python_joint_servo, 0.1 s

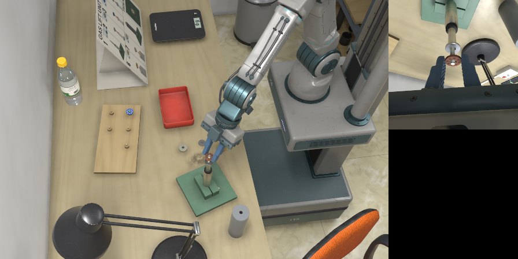R joints -22 14 19 112 -10 30 8, 472 329 225, 33 26 -91, -63 77 -1, 24. Torso joints 456. Camera 625 968 1341, -9 -54 -83, -99 13 2
arm.servo_j([-0.390, 0.245, 0.331, 1.948, -0.177, 0.532, 0.138])
arm.gripper.move(0.024)
torso.move(0.456)

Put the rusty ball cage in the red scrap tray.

arm.servo_j([-0.377, 0.220, 0.343, 1.913, -0.152, 0.592, 0.115])
arm.gripper.move(0.000)
